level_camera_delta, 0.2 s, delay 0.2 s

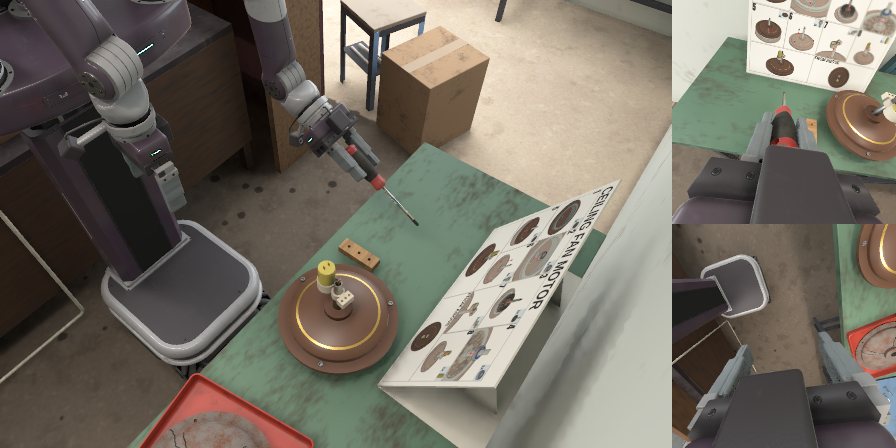R -290 624 549, -1 100 0, 71 1 -70, 94. L 54 714 671, 68 52 -51, -60 0 -80, 33. Base. Camera 865, 0 80 60, 100 0 0

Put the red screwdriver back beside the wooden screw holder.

R500500500500500500500 L512542467483505478490 B500500500
